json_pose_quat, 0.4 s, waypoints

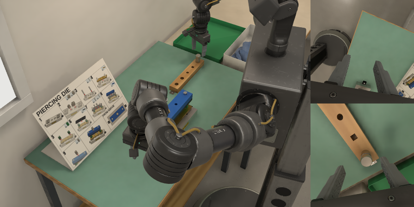R 403 -519 963, -1 0 -100, 81 -59 -1, 68. L 389 369 1157, 0 0 -100, 99 -13 0, 45. Base. Camera 105 1038 2119, 24 -67 -70, -95 -32 -2
{"right": {"position": [0.403, -0.519, 0.963], "rotation": [0.003, -0.891, -0.454, 0.003], "gripper": 0.068}, "left": {"position": [0.389, 0.369, 1.157], "rotation": [0.001, 0.752, 0.659, 0.001], "gripper": 0.045}, "base": [0.000, 0.000, 0.000]}

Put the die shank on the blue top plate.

{"right": {"position": [0.407, -0.531, 0.906], "rotation": [0.002, -0.869, -0.495, 0.001]}, "left": {"position": [0.389, 0.370, 1.157]}}
